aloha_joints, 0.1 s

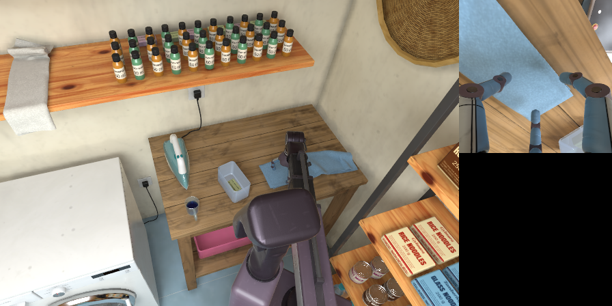R joints -24 101 91 -1 -87 -129, 640 259 56, 5 0 -100, -89 45 -4, 89, tips 0 -52 147, 45 26 147, -45 26 147. Torso joints 662. Camera -288 156 1250, 59 25 -77, 44 -90 4
[-0.421, 0.101, 0.091, -0.020, -1.525, -2.248, 0.62, 0.000, -0.052, 0.147, 0.045, 0.026, 0.147, -0.045, 0.026, 0.147, 0.662]

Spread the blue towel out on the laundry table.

[-0.482, 0.094, 0.084, 0.007, -1.526, -2.375, 0.62, 0.000, -0.053, 0.147, 0.045, 0.027, 0.147, -0.045, 0.027, 0.146, 0.662]
